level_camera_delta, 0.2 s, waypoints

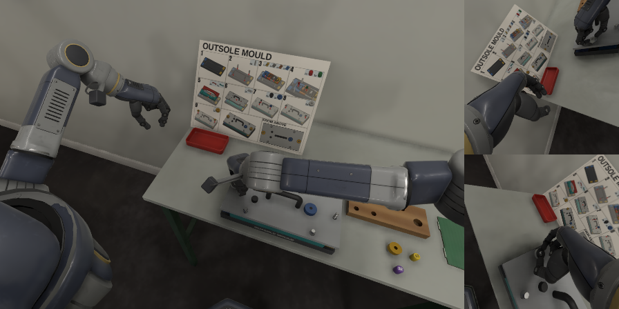R 14 544 342, 0 100 0, -30 0 95, 9, tips 17 30 107, 19 63 107, 6 45 63, -10 43 56, -22 42 51. L -221 444 484, 0 100 0, -91 0 -42, 24, tips 15 -27 125, 23 -66 125, 7 -66 125, -10 -40 66, -21 -39 59. Base. Camera 607, 0 77 64, 100 0 0

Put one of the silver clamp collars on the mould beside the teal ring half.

R499508499500500500491t500509496i501489494m500500500r500499501l500500500 L500500500500500500501t500501500m500500500r500500500l500500499 B500500500
